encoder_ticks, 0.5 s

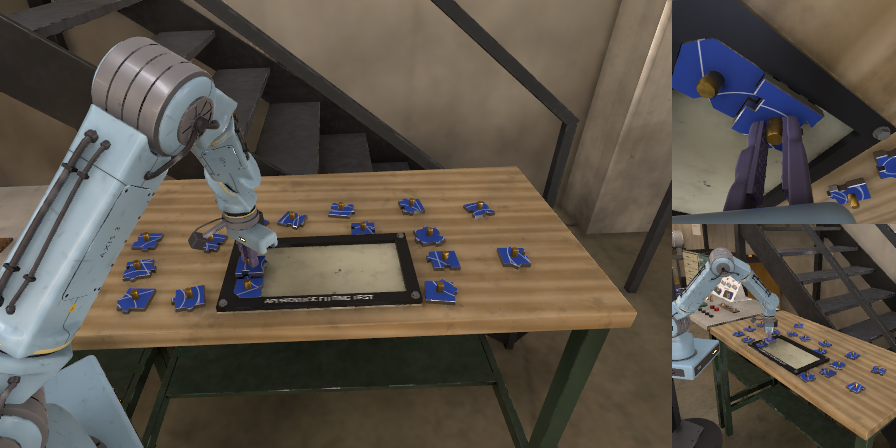R joints 8 39 41 112 -49 50 32, 496 176 46, 0 1 -100, -15 99 1, 13. Torso joints 522. Base. Camera 178 -485 594, 54 63 -56, 75 -66 -3
2138,2487,2514,3321,1493,2616,2414,13,522,0,0,2048

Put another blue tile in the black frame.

2133,2494,2507,3321,1488,2607,2421,0,522,0,0,2048
